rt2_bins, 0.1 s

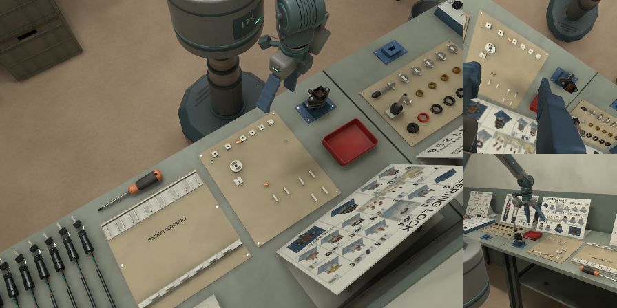R 488 -209 201, 0 0 -100, 0 100 0, 90. Camera 792 -682 964, -33 28 -90, 72 69 -5

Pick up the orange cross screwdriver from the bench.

0 128 128 128 128 128 128 0
